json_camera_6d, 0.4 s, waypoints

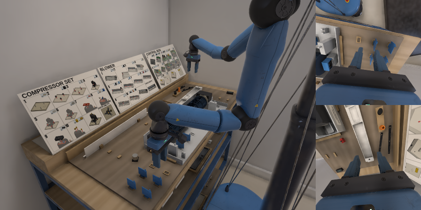R 266 -266 1505, 2 89 46, -79 -27 56, 51. L 8 219 768, 2 89 46, -56 40 -73, 34. Base. Camera 666, -2 -89 -46
{"right": {"position": [0.266, -0.266, 1.505], "rotation": [-0.615, 0.371, -0.695, -0.788, -0.266, 0.555], "gripper": 0.051}, "left": {"position": [0.008, 0.219, 0.768], "rotation": [0.827, 0.244, -0.507, -0.562, 0.395, -0.726], "gripper": 0.034}, "base": [0.000, 0.000, 0.000]}

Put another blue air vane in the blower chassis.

{"right": {"position": [0.266, -0.266, 1.505], "rotation": [-0.614, 0.373, -0.696, -0.789, -0.265, 0.554], "gripper": 0.051}, "left": {"position": [-0.004, 0.281, 0.775], "rotation": [0.826, 0.243, -0.508, -0.563, 0.389, -0.729], "gripper": 0.034}, "base": [0.000, 0.000, 0.000]}
